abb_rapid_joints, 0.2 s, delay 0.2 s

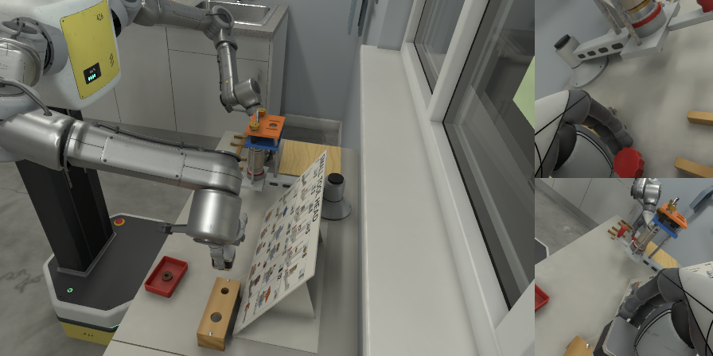R joints 75 75 -86 76 140 -70 -89, 620 -441 199, 0 0 -100, -3 100 0, 36, tips 14 24 134, 26 76 135, 7 76 135, -12 47 60. L joints 50 61 -88 111 26 -32 52, 575 192 24, 0 0 -100, -76 65 0, 42, tips 14 -21 134, 26 -80 135, 7 -80 135, -11 -44 72. Torso joints 727. Base. Camera 779 -954 816, -12 78 -61, 98 19 5
T_ROB_R: MoveAbsJ [74.9,74.9,-85.8,75.7,139.5,-70.0,-89.1], vmax, fine, tool0;
T_ROB_R: g_MoveTo 36.1;
T_ROB_R: Set_thumb [14.2,23.7,134.0];
T_ROB_R: Set_index [26.0,75.9,135.4];
T_ROB_R: Set_middle [7.2,76.2,135.4];
T_ROB_R: Set_ring [-11.6,47.1,60.0];
T_ROB_L: MoveAbsJ [49.9,61.0,-87.8,111.3,26.3,-31.9,52.5], vmax, fine, tool0;
T_ROB_L: g_MoveTo 42.4;
T_ROB_L: Set_thumb [13.8,-21.3,134.0];
T_ROB_L: Set_index [25.7,-80.0,135.4];
T_ROB_L: Set_middle [7.0,-79.9,135.1];
T_ROB_L: Set_ring [-10.7,-43.7,71.7];
Set_torso [727.4];
Set_base [0.0,0.0,0.0];

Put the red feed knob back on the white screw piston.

T_ROB_R: MoveAbsJ [82.2,75.2,-87.0,88.3,137.4,-64.0,-75.1], vmax, fine, tool0;
T_ROB_R: g_MoveTo 21.1;
T_ROB_R: Set_thumb [15.2,52.7,126.0];
T_ROB_R: Set_index [23.6,61.5,132.3];
T_ROB_R: Set_middle [5.9,62.7,131.0];
T_ROB_R: Set_ring [-11.6,47.2,60.1];
T_ROB_L: MoveAbsJ [49.8,60.9,-87.8,111.2,26.1,-31.9,52.5], vmax, fine, tool0;
T_ROB_L: g_MoveTo 29.4;
T_ROB_L: Set_thumb [15.2,-27.6,134.0];
T_ROB_L: Set_index [25.7,-71.8,135.4];
T_ROB_L: Set_middle [6.9,-71.7,135.1];
T_ROB_L: Set_ring [-10.7,-43.7,71.9];
Set_torso [728.8];
